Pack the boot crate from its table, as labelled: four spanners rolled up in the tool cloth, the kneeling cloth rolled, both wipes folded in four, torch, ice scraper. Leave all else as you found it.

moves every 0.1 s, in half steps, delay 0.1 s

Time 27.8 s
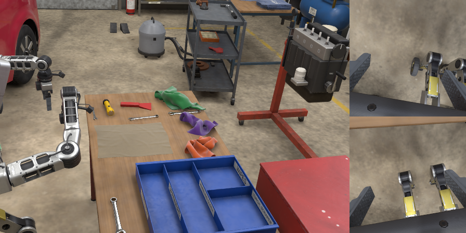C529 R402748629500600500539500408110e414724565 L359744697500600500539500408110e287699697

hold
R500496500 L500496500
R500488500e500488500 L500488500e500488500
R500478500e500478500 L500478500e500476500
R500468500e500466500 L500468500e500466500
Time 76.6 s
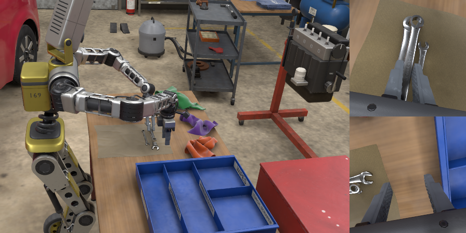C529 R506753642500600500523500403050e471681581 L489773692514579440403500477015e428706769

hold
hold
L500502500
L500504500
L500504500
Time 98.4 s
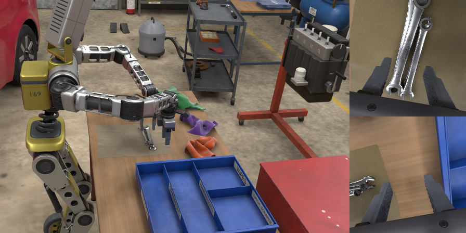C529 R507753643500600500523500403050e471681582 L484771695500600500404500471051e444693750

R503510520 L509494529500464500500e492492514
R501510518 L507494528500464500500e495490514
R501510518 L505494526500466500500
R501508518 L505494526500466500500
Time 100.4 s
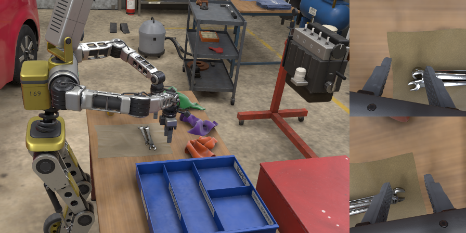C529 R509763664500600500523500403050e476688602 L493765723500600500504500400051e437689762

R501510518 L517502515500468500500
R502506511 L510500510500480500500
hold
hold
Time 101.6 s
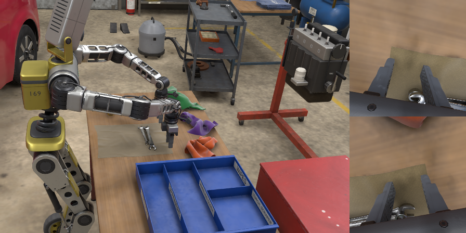C529 R512775668500600500522500402041e476696610 L499775726500600500522500403042e439695758

R503530500500500500507e499512512 L503530500
R501530498 L500528500e507510490
R500518500 L499520502
R500506500
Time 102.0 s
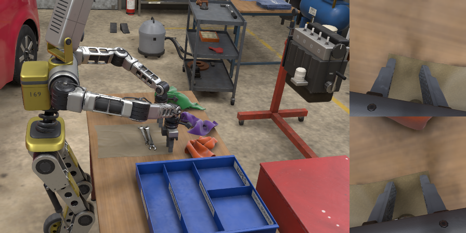C529 R512782668500600500522500402038e475699613 L499782726500600500523500403038e440699756

hold
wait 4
R500504500 L500504500
R500506500 L500506500
R500508500 L500508500
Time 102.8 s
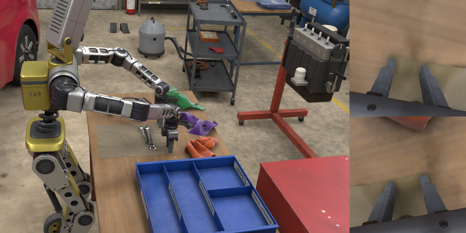C529 R512782668500600500522500402038e475699613 L499782726500600500523500403038e440699756

R500510500 L500510500
hold
R499508502500500500490 L501508498500502503491
R499508504500500500490 L501508496
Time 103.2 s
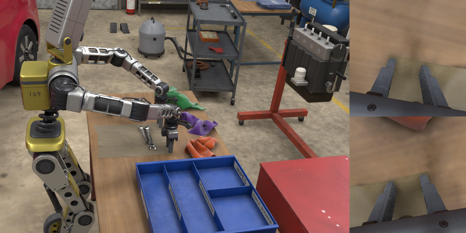C529 R512782668500600500522500402038e475700613 L499782726501600500523500403038e440699756

R498508506499500502496 L501508496500500500495
R497508508 L500508493
R497508508500500500492 L500508493500500500493
R497508508 L502508491
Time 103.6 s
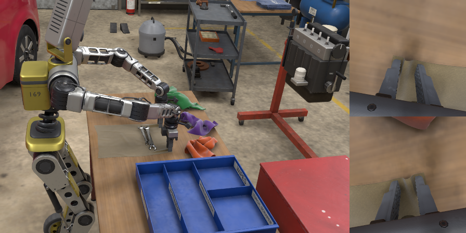C529 R512782669500600500522500402024e475700614 L499782725500600500523500403024e440699755

R498508506500500500494 L500508493500500503494
R497508508 L502508491
R497508508499500502497 L502508491500500500496
R497508510 L502508491
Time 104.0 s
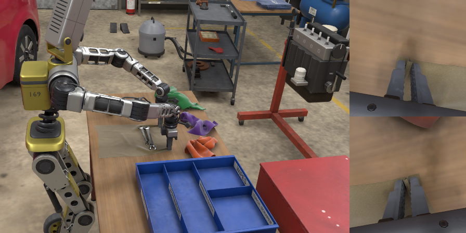C529 R512782671501600500521500402011e475700615 L500782723500600501523501403011e441699753

R496508509 L500508493
R497508508 L500506493499500502500
hold
R498506503 L500508497
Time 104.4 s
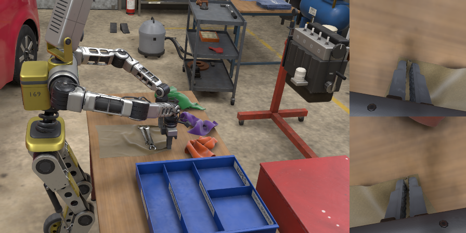C529 R512782672500600500521499402007e475700617 L500782722500600501523501403007e441700753

hold
R499508502
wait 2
R499506502502498501500 L500504500
R497502500502496501500 L500502500
R497496500501498498500 L498496499500502497500
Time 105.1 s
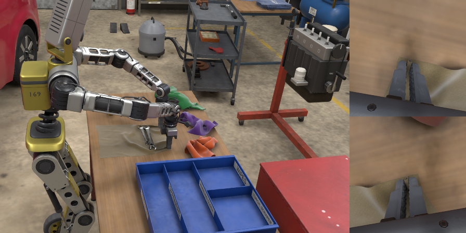C529 R512782673500600500522500402007e475700617 L500782722500600501523501403007e441700753

R497488500503500492500 L497488500500502493500
R494478498503500485500 L494478501503500485500
R491472496505500479495 L491474498505498479500
R486470495506500475500 L487472498506500475500
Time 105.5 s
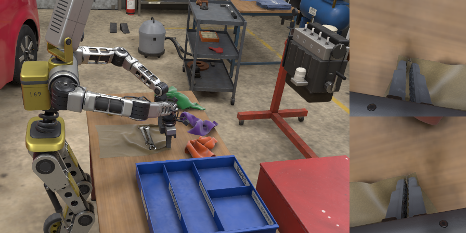C529 R511780672506600502523500403005e476698613 L500780722506600501522500402007e440697756

R482470494506500475500 L484472498506500475500
R479470495507500473500 L481470496507500473500
R476474492508500469500 L476472495508500469500
R472478491508500469500e499474474 L470476493508500469500e476480529
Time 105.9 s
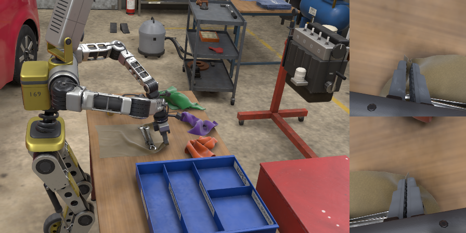C529 R507773671525597506523500403002e476691604 L496774721525597506522501403007e435692764

R467482491508500469500e501482481 L468480494508500469500e477490525
R467486491508500469500 L468486494508500469500e480502520
R465492490508500469500 L465494494508500469500e480512520
R466498492508500469500 L464498491506500468500e484520515
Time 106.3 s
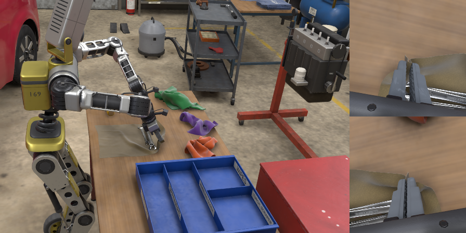C529 R500769669547588511523500403002e476687599 L490769720547588511522501403007e430690769

R467504491508502469500 L466502492506500468500
R469508492508502469500 L469506492508500469500
R469512492509500472500 L469512492509500472500
R470516493506500475500e498534516 L470514493506500475500
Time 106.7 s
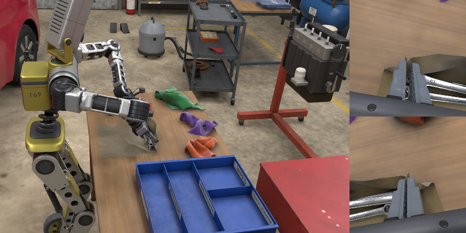C529 R493769668566574515523500403002e476693599 L482769718566574515522500402007e428696771

R473516493505500476500e496536519 L472514494505500476500
R475516494504500481500e491548508 L476514495504500481500
R478514496505500486500e488552496 L479516495503500485500
R488508496503500492500e490534493 L488510496
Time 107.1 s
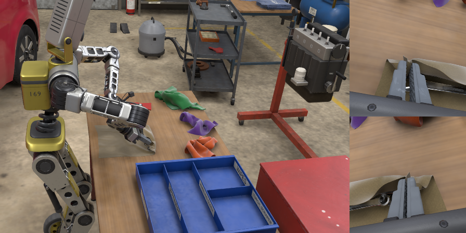C529 R487773666577561518523500403002e475702602 L476772717577561518522500403007e427704770

R497502498501500496500e497512498
L500500500501500498500
hold
hold
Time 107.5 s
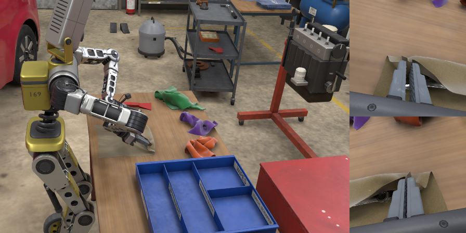C529 R486774666580557519523501403002e474706601 L474773716580558518522500403007e427706769

R496504499 L492504501
R491508498 L486508502
R488510496498500499500 L483510500
R488508493 L484510498e492514501
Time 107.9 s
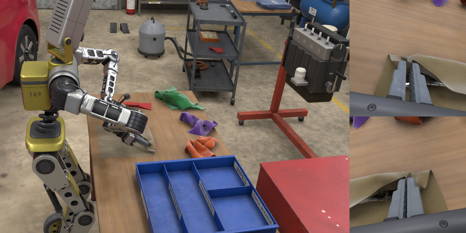C529 R485774666580557519523501403002e473707601 L473774717580558518522500403007e426707770

R491506496 Le490516500
hold
L500500500
hold
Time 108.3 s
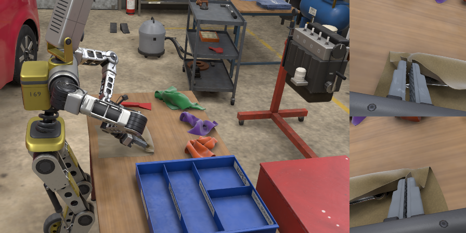C529 R483776665580557519523500403002e473708602 L471775716580557518522500403007e425710770

hold
R498496499500502500520 L501498498499498502515
R500496497502502501528 L501498498499498502523
R497496498 L500496497500500500500
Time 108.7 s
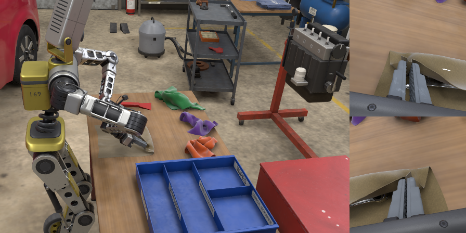C529 R483775665580557518522500403005e473708602 L471775716579558519523500403016e425710770

R494496498500500500500 L495496496
R485492497 L485492497
R476488492499500502504 L476488495499500502504
R467478488497500510500e502488494 L466478495498500509500
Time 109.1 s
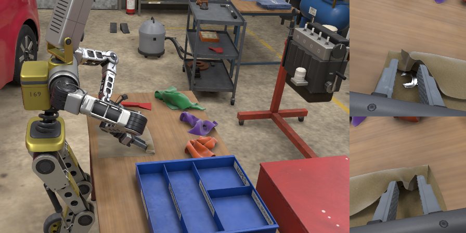C529 R481774664580557518522500402030e473708601 L470774716579558518523500403030e425710770

R459466488496500519500e505474489 L460468493497500518500
R459454488495500524500e506466485 L459456495495500524500
R464452488493500522500e507464483 L462452494494500525500
R478466493495500516500 L476466495495500516500
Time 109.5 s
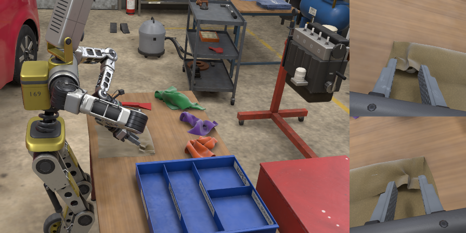C529 R473767662572567517522501402034e474704599 L462768715572567517523500403034e423706773

R492488497498500506505 L492488497498500506505
R500500500 L502500501
R502500501500500500497
L500500500500500500497
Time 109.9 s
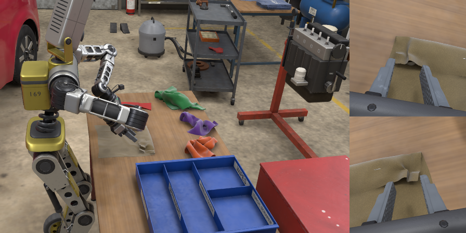C529 R470763661568572516522500403039e474701597 L459763714567573515522500403039e422702774

R500500500 L500500500
hold
hold
B496500500
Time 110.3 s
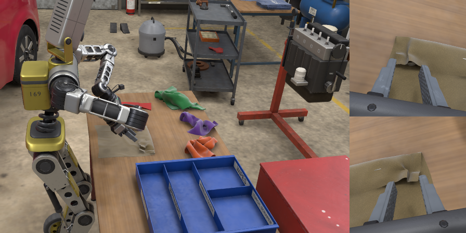C529 R471763661568572516522500402036e474701597 L459763714567573515522500403036e422702775

B484500500
B469500500
R496498499 B462500499
B466500499
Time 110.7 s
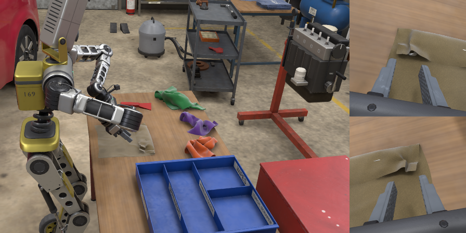C529 R462763659567572516522500402036e468701596 L451763712567573515522500403036e416702773

B481500500
hold
hold
hold
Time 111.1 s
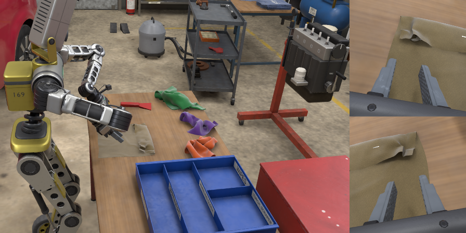C529 R455763657568572516522500402036e459701594 L443763711567572515522500403036e407702771

hold
hold
hold
R485504497497500515500 L484504498498500513500
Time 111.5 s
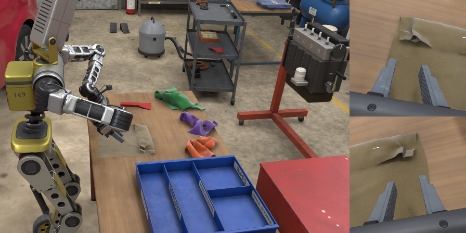C529 R456763657568572516522500402036e459701594 L444763711567573515522500403036e407702771

R470508490493500527505 L468506496493500527504
R461508489491500533500 L460506498491500533500
R461508489492500534500 L460506498492500534500
R461508489492500534497e499488484 L460508498492500534500
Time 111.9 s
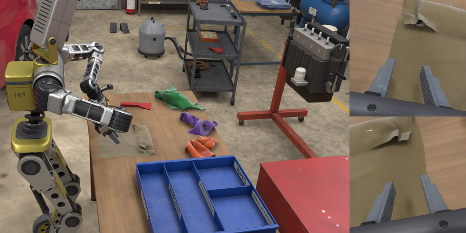C529 R449765656553584512522500402041e459700592 L437765710552584512522500403040e406700773

R462508487491500533500 L460506498492500534500
R462506487491500533500 L460506498492500534500e493480510
R461506489492500534500 L460508498491500533503e492482507
R461504489492500534500 L460506498491500533500
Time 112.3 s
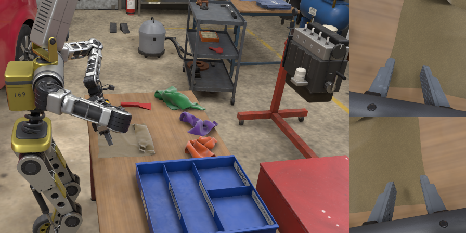C529 R441766653530595507522500402038e459698588 L428766710530595507522500402040e404696775

R461504489491500533500 L460506498492500534497
R459506488491500533505 L460506498492500534500
R463506490492500531500 L462504497493500530500
R476502495496500519500 L477502498496500519500
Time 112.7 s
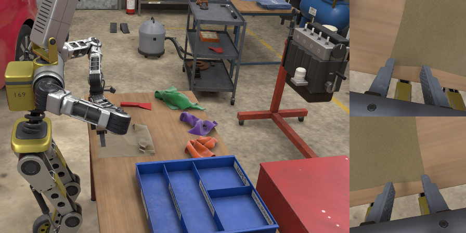C529 R432767651506600501522500403043e458699586 L420767710506600502522500403040e402694777

R491500498500500507497 L491500498
hold
L500500500
hold
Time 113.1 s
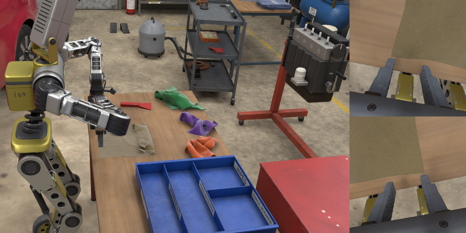C529 R430767651500600500522500402040e457699585 L418767709500600500522500402040e401694777

hold
R500514500 L500514500500500500503
R502530501 L498530499
R503536502499500502503e500510507 L498536499500500500495
R504534501e498510509 L500536500
